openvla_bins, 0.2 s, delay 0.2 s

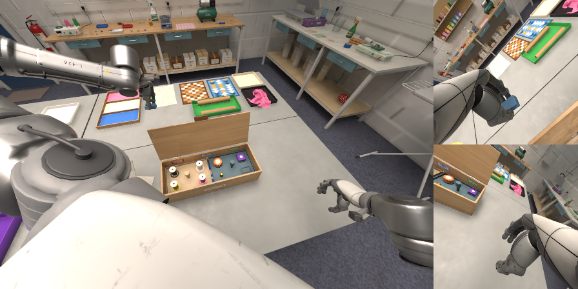R 426 215 561, -1 66 75, 1 -75 66, 51, tips 13 17 134, 25 85 135, 6 85 135, -11 43 71. L -310 -187 674, -12 72 69, 14 70 -70, 22, tips 15 -31 134, 26 -69 136, 7 -69 135, -11 -46 61. Base. Head 30 53. Camera 827, 0 -60 -80

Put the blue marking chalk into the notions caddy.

128 128 128 128 128 128 125 128 128 128 128 128 128 128 128 128 128 128 128 148 129 128 128 128 128 16 128 131 128 128 127 128 128 127 128 128 127 127 128 128 128 128 128
